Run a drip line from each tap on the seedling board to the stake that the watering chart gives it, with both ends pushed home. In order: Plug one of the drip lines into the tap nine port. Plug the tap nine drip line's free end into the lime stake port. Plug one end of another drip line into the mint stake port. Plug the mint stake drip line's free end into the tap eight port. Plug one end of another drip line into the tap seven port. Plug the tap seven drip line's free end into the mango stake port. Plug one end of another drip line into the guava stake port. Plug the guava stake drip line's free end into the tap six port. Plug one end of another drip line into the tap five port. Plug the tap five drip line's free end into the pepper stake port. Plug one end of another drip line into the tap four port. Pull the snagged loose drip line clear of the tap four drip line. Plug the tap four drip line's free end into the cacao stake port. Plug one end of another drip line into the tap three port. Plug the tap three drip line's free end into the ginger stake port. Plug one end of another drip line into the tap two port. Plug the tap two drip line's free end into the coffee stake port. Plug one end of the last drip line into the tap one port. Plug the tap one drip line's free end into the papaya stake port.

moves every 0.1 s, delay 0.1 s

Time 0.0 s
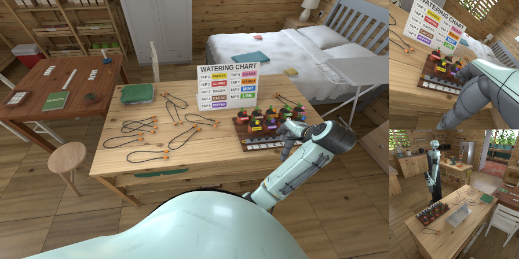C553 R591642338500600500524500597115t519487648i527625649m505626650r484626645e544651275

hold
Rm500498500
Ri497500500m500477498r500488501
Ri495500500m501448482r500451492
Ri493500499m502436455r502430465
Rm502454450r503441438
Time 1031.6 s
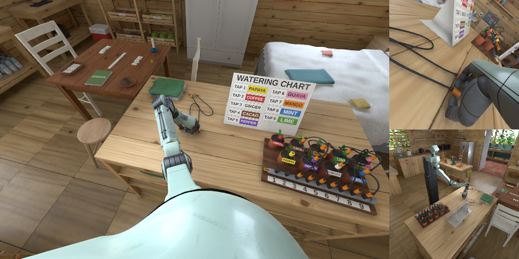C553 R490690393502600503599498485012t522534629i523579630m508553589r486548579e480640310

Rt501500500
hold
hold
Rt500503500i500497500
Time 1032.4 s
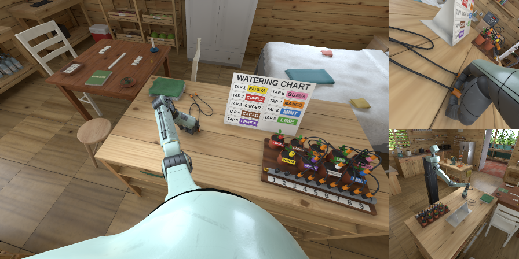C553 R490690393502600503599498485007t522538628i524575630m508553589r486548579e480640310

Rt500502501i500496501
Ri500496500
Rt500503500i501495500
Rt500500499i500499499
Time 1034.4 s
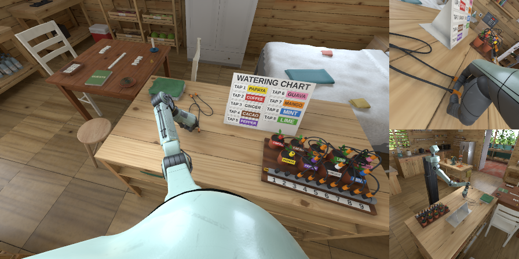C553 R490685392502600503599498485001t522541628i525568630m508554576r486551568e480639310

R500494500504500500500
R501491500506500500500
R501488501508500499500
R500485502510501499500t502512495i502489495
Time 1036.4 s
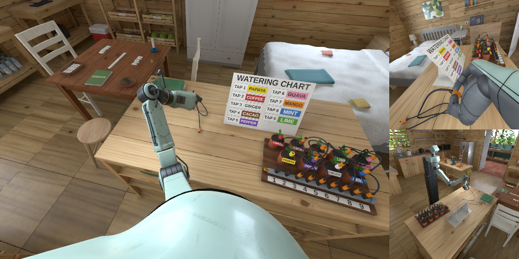C553 R495637404522569569596499471001t522541628i524568630m508554576r486551568e477645303

R504471506511504497500
R504471506511504496500
R505471505510504496500
R505471505509504496500
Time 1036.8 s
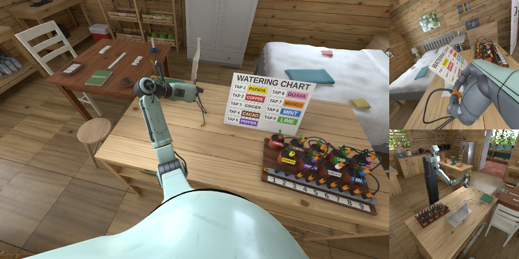C553 R497623407530555578593499464001t522541628i524568630m508554576r486551568e476642305

R506470505509504496500
R505474504509503497500
R504480503507503498500
R503484502505502498500
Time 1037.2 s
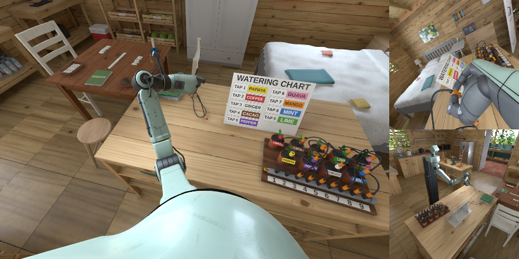C553 R500610409537543582591499459001t522541628i524568630m508554576r486551568e474639309

R502488502504501498500
R501494501
hold
hold
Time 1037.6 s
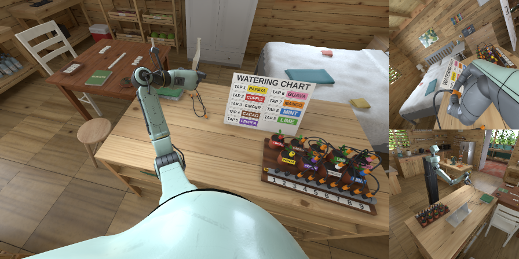C553 R501604410540538584590500457001t522541628i524568631m508554576r486551568e474637310

Rt503511495
hold
hold
hold
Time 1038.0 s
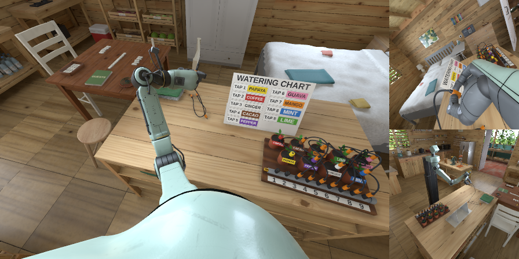C553 R501604410540537584590500457001t522541628i524568630m508554576r486551568e474637310

hold
hold
hold
hold
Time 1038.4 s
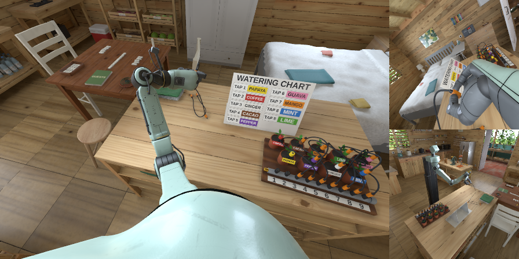C553 R501604410540537584590500457001t522541628i524568630m508554576r486551568e474637310

hold
hold
hold
hold
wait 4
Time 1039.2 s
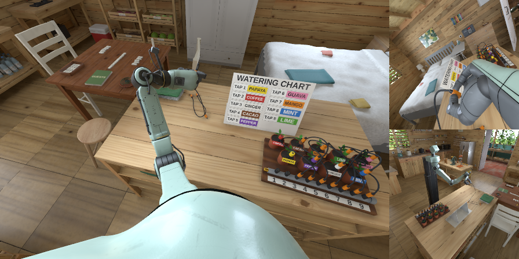C553 R501604410540537584590500457001t522541628i524568631m508554576r486551568e474637310

hold
R500496499500501500500
R500492499501501499500
R500487499502501499500
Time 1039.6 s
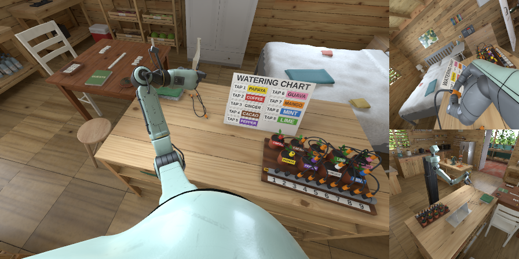C553 R501603410540537583590500457001t522541628i524568631m508554576r486551568e474637310

R501482498502502499500
R501477497502502499500
R501474497503502499500
R501473497503503499500
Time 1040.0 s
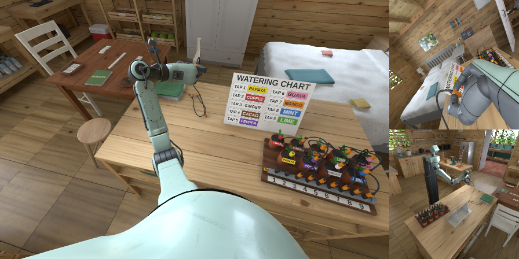C553 R501595409543534584589499454001t522541628i524568631m508554576r486551568e472634313

R501473497502503499500
R501474497502503498500
R502474497503503498500
R502477498502503499500
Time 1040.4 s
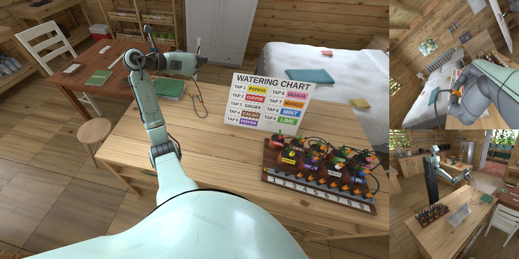C553 R502583408548530583587499450001t522541628i524568631m508554576r486551568e470629317

R502481499502502499500
R501485499502502499500
R501490499
R500495500
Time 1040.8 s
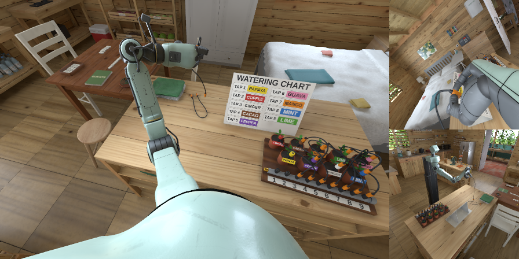C553 R503575407551528582585500448001t522541628i524568631m508554576r486551568e469624320

hold
hold
hold
hold
